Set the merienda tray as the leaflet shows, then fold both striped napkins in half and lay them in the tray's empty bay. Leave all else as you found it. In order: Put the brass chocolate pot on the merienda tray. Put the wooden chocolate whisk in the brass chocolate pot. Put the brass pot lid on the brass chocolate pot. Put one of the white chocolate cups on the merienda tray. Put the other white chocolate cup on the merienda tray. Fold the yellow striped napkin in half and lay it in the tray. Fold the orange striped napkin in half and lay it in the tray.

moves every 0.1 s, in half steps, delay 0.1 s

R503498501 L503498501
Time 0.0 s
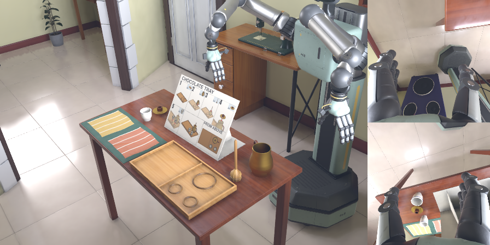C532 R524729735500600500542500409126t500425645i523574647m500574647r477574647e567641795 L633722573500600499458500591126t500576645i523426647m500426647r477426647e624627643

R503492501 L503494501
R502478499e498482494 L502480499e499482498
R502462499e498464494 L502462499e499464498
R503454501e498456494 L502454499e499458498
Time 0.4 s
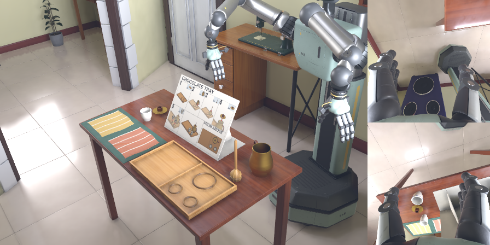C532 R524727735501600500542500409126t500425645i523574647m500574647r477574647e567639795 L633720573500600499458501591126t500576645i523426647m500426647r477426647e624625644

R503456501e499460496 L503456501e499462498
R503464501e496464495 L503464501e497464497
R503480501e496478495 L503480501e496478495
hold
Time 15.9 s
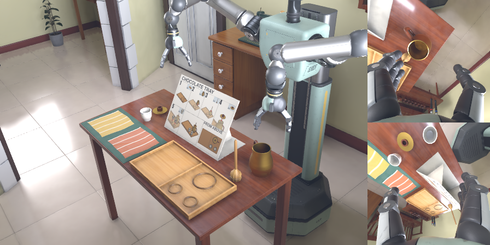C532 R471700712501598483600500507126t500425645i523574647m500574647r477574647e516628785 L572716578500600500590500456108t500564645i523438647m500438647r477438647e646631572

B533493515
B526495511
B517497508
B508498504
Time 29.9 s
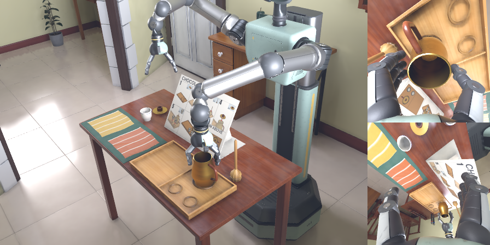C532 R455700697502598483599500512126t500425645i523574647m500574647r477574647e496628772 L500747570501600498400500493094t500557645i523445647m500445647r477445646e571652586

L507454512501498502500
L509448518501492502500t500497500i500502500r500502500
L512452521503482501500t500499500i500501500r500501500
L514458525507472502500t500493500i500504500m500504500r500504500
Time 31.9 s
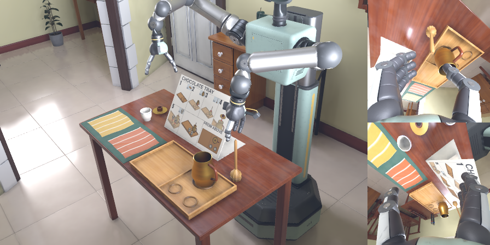C532 R455700697502598482599500512126t500425645i523574647m500574647r477574647e496628772 L533719577485599507454499411055t500539645i523466647m500466647r477467646e616637565

L521498494503488501500t500495500
Li500502500m500502500r500502500
L501498502t500489498i500506499m500506499r500506499
Lt500498500i500500499m500501500r500501500
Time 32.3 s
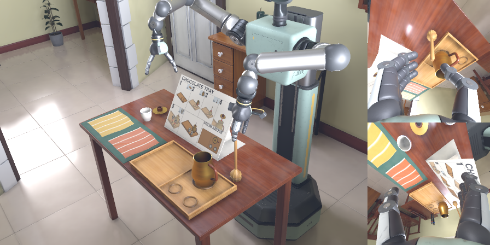C532 R455700697502598483599500512126t500425645i523574647m500574647r477574647e496628772 L536719576484598507461500408048t500534645i523469647m500469647r477469646e622639564

L503500501i500499500m500499500r500499500
L500510494
L498520488t500499500i500501500m500502500r500501500
L496526491t500497500i500501500m500502500
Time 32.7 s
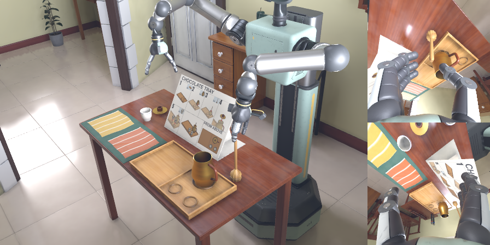C532 R455700697502598483599500512126t500425645i523574647m500574647r477574647e496628772 L536720575484598507461500408044t500532645i523470646m500470646r477470646e622639563

L499526496t500489498i500505499m500505499r500505499
L502524499t500498500i500502500m500502500r500502500
L504524500t500497500i500504500m500504500r500504500
L504524500t500497501i500503501m500504501r500503501
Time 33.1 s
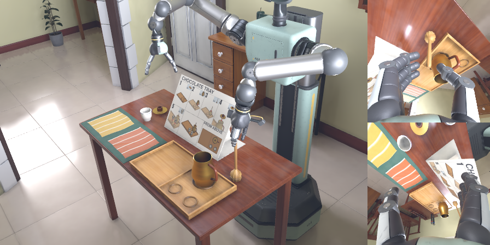C532 R455700697502598483599500512126t500425645i523574647m500574647r477574647e496628772 L535726574484598507461500408035t500526644i523473646m500473646r477473646e621642563

L503522501i500504501r500504501
L502512499i500504500m500504500r500504500
Lt500495498m500503499
L503498501t500488496i500506498m500507498r500506498
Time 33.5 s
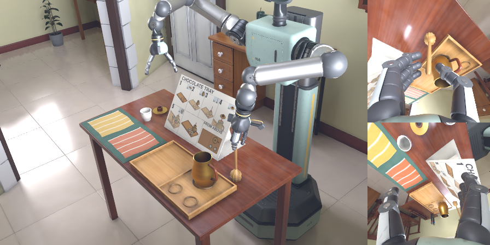C532 R455700697502598483599500512126t500425645i523574647m500574647r477574647e496628772 L535730574484598507461500408028t500523645i523477647m500478647r477477647e620644562

Lt500499500i500501500m500501500r500501500
L503496501t500497500i500502500m500502500r500502500
L501484502t500506502i500499501m500498501r500499501
L501472502
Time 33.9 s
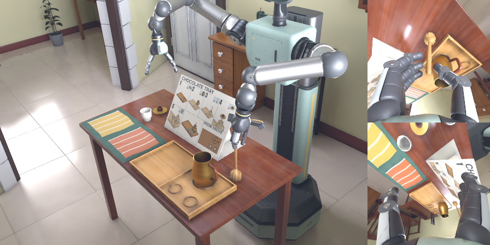C532 R455700697502598483599500512126t500425645i523574647m500574647r477574647e496628772 L535730574484598507461500408020t500518644i523480646m500481646r477480646e621644562

L500464500t500504501e495478508
L499462503t500503500i500498500m500498500r500498500
L499472503t500503500i500497500m500497500r500497500
L499482503i500498500m500498500r500498500
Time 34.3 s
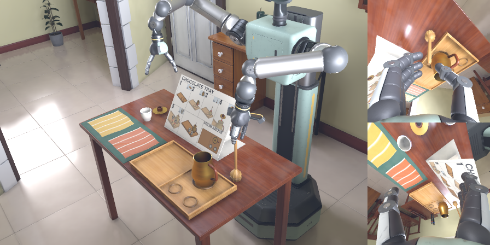C532 R455700697502598483599500512126t500425645i523574647m500574647r477574647e496628772 L535723574484598507461500408025t500522645i523479647m500479646r477479647e621640563

L498486501t500505500i500496500m500495500r500496500
L498486501t500502500i500498500m500498500r500498500
L499488503t500505500i500496500m500495500r500495500
L499488503t500502500i500498500m500498500r500498500
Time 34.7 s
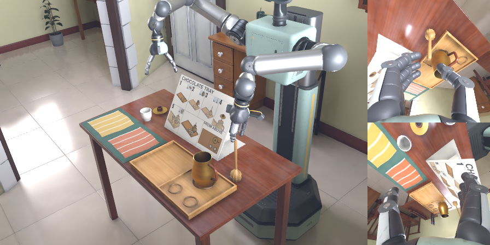C532 R455700697502598483599500512126t500425645i523574647m500574647r477574647e496628772 L534720574484598507461500408033t500526645i523475647m500475647r477476647e620639564

L499488503t500505500i500495500m500495500r500495500
L499490503t500505500i500495500m500496500r500496500
Lr500496500
Li500498500m500498500
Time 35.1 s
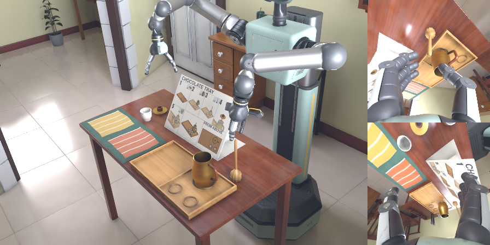C532 R455700697502598483599500512126t500425645i523574647m500574647r477574647e496628772 L533718575484598507461500408042t500530645i523471647m500471647r477471647e620638564

hold
hold
L510510498
L516522496t500499500i500502500m500502500r500502500
L513528495i500501500m500501500r500501500
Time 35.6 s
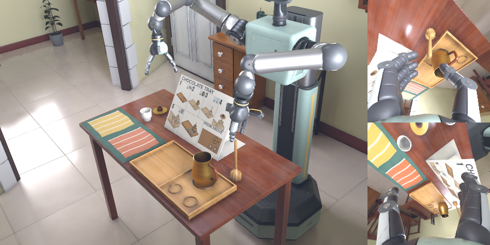C532 R455700697502598483599500512126t500425645i523574647m500574647r477574647e496628772 L534719574484598507461500408046t500533645i523469647m500469647r477469647e620638564

L507526497t500493499i500504499m500504499r500504499
L504528500t500499500i500501500m500501500r500502500
L503530501t500497500i500504500m500504500r500504500
L503528501t500496500i500504500m500504500r500504500
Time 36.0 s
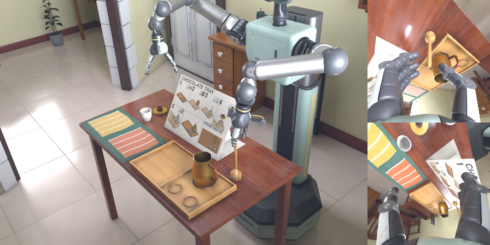C532 R455700697502598483599500512126t500425645i523574647m500574647r477574647e496628772 L535726574484598507461500408040t500529644i523472646m500472646r477472646e621642563

L503524501i500505500m500505500r500505500
L502512499t500496500i500505500m500504500r500505500
Lt500496500i500504500m500504500
Lt500495499
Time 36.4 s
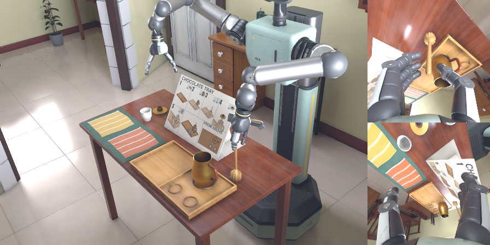C532 R455700697502598483599500512126t500425645i523574647m500574647r477574647e496628772 L535730574484598507461500408032t500526644i523476646m500476646r477477646e620644562

Lt500485495i500507498m500507498r500507498
L503500501t500499500i500502500m500502500r500502500
L501500504i500499500m500499500r500499500
L500498506t500502502i500500501m500500501r500500501
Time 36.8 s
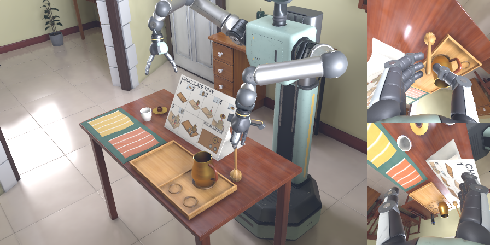C532 R455700697502598483599500512126t500425645i523574647m500574647r477574647e496628772 L535730574484598507461500408019t500518643i523481646m500481646r477481646e621644562

Lt500503502i500499501m500499501r500499501
Lt500498500i500501500m500501500r500501500
Lt500500501i500501500m500501500r500501500
Lt500497500i500504500m500504500r500505500
Lt500496500i500504500m500504500
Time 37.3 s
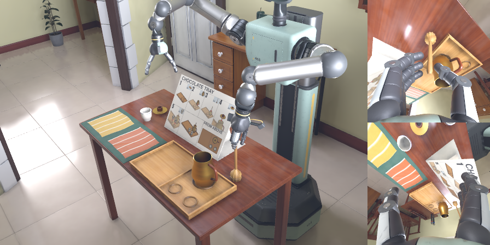C532 R455700697502598483599500512126t500425645i523574647m500574647r477574647e496628772 L535730574484598507461500408022t500520645i523481646m500481646r477481646e620644562

Lt500496500i500505500m500504500r500505500
Lt500496500i500505500m500505500r500505500
Lt500496500i500505500r500505500
Lt500496500i500505500m500505500r500505500
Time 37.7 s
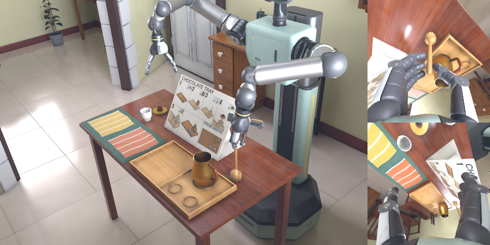C532 R455700697502598483599500512126t500425645i523574647m500574647r477574647e496628772 L535730574484598507461500408012t500516645i523487647m500486646r477487647e620644562

Lt500496500i500505500m500505500r500505500
Lt500501500i500505500m500500499r500505500
Li500505500m500499500r500505500
Lt500498499i500500499m500502499r500501499
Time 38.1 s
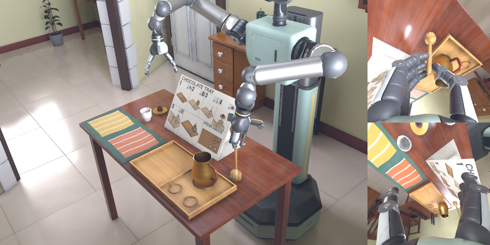C532 R455700697502598483599500512126t500425645i523574647m500574647r477574647e496628772 L535730574484598507461500408010t500515645i523492647m500487647r477493647e620644562

Lt500494498i500500499m500505499r500501499
hold
hold
L503484501498498501500t500496499
L500464500e495480508
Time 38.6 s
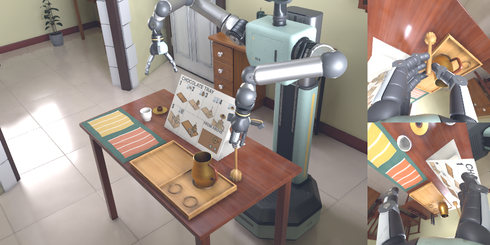C532 R455700697502598483599500512126t500425645i523574647m500574647r477574647e496628772 L535730574484598507461500408008t500513644i523493646m500487647r477494646e620644562

L496440500500498500500t500497499e494468513
L492420501500496500500e491462516
L485410499500494500500e485454523
L476406499500492500500e476442533
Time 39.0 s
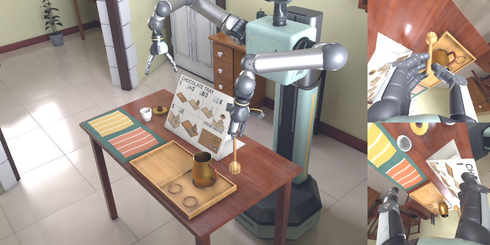C532 R455700697502598483599500512126t500425645i523574647m500574647r477574647e496628772 L533716574483598506463500407008t500513645i523493646m500487647r477494646e620638564

L467408498500490500500e468438540
L462410496500488500500e461436548
L457416493500486500500e451446549
L448420492500486500500e440460549
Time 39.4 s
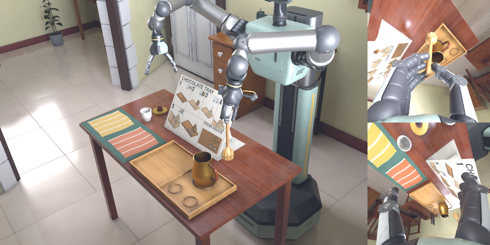C532 R455700697502598483599500512126t500425645i523574647m500574647r477574647e496628772 L526696573483598505471500404008t500513645i523493646m500487647r477494646e615625573

L435434493500486500500e424468558
L425454490500486500500e413476564
L424484491498488501500
L430508491498490501500
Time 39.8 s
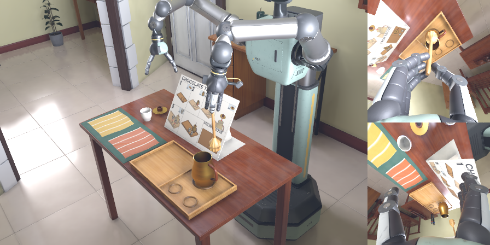C532 R455700697502598483599500512126t500425645i523574647m500574647r477574647e496628772 L513685572483599504481501402008t500513645i523493646m500487647r477494646e600617585

L455524494498492501500
R504498499 L481524496m500506498
L499514496
hold
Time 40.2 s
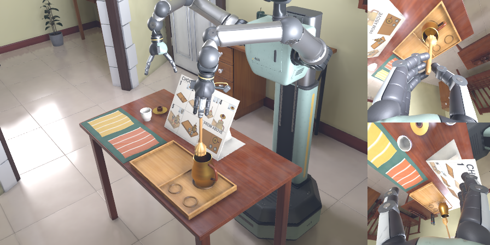C532 R455700697502598483599500512126t500425645i523574647m500574647r477574647e496628772 L501689571483599502486500401008t500513645i523493646m500487647r477494646e588621590

hold
hold
L496510495508500499500
L489524489516500498500
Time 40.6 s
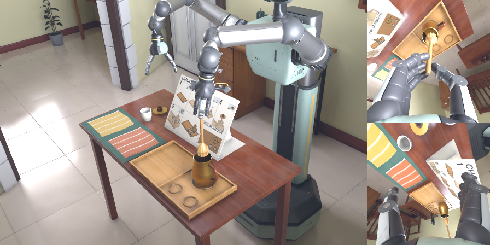C532 R455700697502598482599500512126t500425645i523574647m500574647r477574647e496628772 L501689571483599502486500401008t500513645i523493646m500487647r477494646e588621589

L492546490513500499500
L499562496
L506574498
L506576500
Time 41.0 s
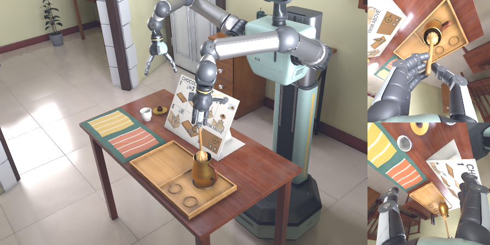C532 R455700697502598483599500512126t500425645i523574647m500574647r477574647e496628772 L499701569484598510486508401008t500513645i523493646m500487647r477494646e584628587

L505578502
L503574501
L503558501500500500500
L504538500
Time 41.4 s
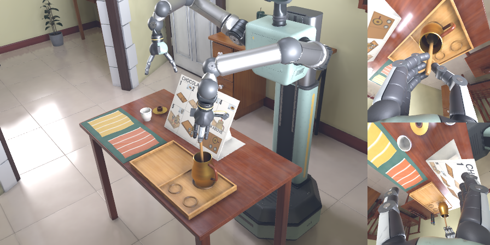C532 R455700697502598482599500512126t500425645i523574647m500574647r477574647e496628772 L499718569484598510486508401008t500513645i523493646m500487647r477494646e585636580

L504518500
hold
hold
hold
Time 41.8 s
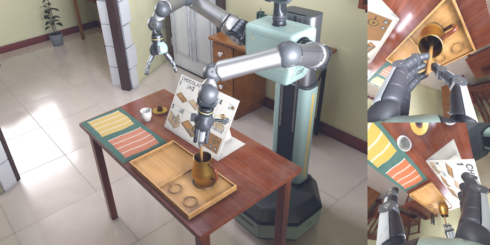C532 R455700697502598483599500512126t500425645i523574647m500574647r477574647e496628772 L499721570484598510486508401008t500513645i523493646m500487647r477494646e585639579

hold
L504502500
L505506502502500499500
L505508502
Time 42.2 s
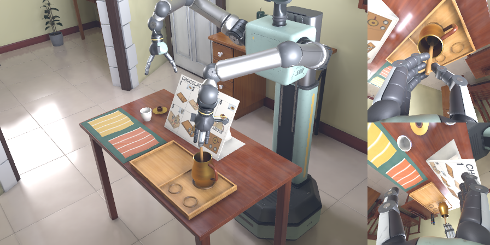C532 R455700697502598483599500512126t500425645i523574647m500574647r477574647e496628772 L499722570484598510486508401008t500513645i523493646m500487647r477494646e585639579

L505508502
L505508502
L504506500503500501500
L504506500
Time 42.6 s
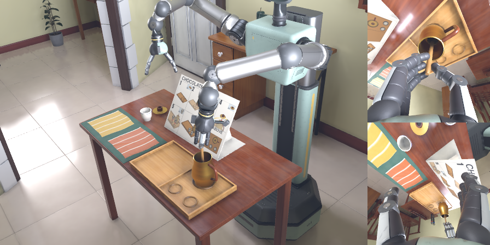C532 R455700697502598483599500512126t500425645i523574647m500574647r477574647e496628772 L499724570484598511486509401008t500513645i523493646m500487647r477494646e585641578

L502508499
L503508501
L503508501
L504496500
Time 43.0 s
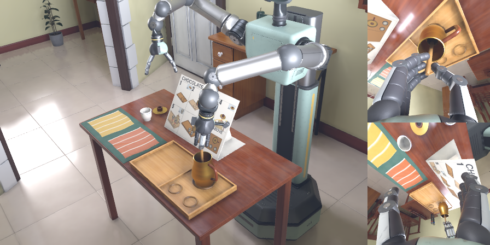C532 R455700697502598483599500512126t500425645i523574647m500574647r477574647e496628772 L499726570484598512486510401008t500513644i523493646m500487647r477494646e585642578

hold
hold
hold
hold
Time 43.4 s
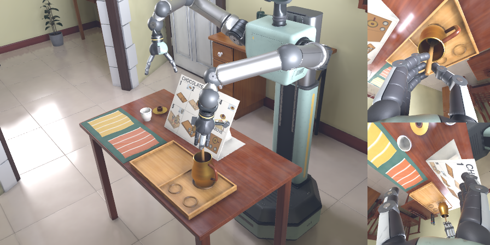C532 R455700697502598483599500512126t500425645i523574647m500574647r477574647e496628772 L499725570484598512486510401007t500513644i523493646m500488647r477494646e585642578

hold
L502502499t500499500
L503504501m500503499
L504502500m500501500
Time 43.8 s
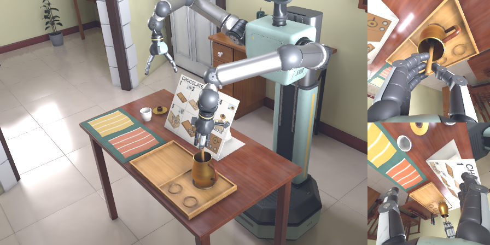C532 R455700697502598483599500512126t500425645i523574647m500574647r477574647e496628772 L499726570484598512486510401007t500513645i523493646m500488647r477494646e585642578

Lt500501500i500499500m500498501r500499500
Lt500502500i500498500m500497501r500498500
Lt500504500i500494500m500496500r500494500
Lt500507500i500491500m500493499r500489500
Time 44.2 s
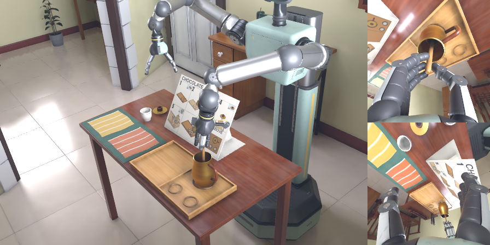C532 R455700697502598483599500512126t500425645i523574647m500574647r477574647e496628772 L499726570484598512486510401008t500514645i523492646m500488647r477493646e585642577

Lt500510501i500488501m500491500r500487501
Lt500509500i500490501m500492500r500489501
Lt500505500
hold
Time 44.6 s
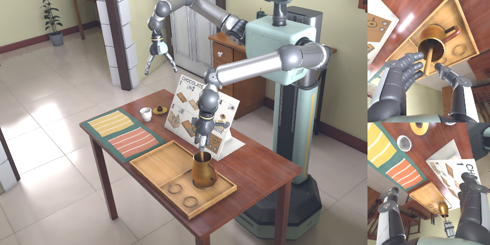C532 R455700697502598483599500512126t500425645i523574647m500574647r477574647e496628772 L499726570484598512486510401025t500523645i523480646m500479647r477480647e585642577

hold
hold
L503482501496498500500i500499500
L501464504494498500500t500501500i500498500m500498500r500498500
L498446511490496502500
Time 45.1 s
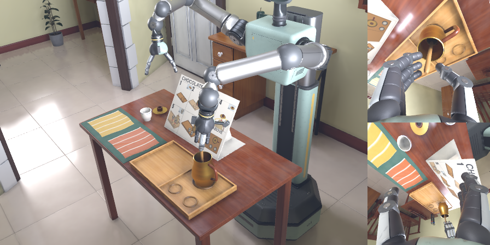C532 R455700697502598483599500512126t500425645i523574647m500574647r477574647e496628772 L499725570484598511487509401028t500524645i523478647m500478647r477478647e585641578

L495438519487494501500t500502500
L484448532489492498500t500503500i500497500m500497500r500497500
L478470543494492496500t500502500i500499500m500499500r500499500
L472496554499490496500t500504500i500496500m500496500r500496500
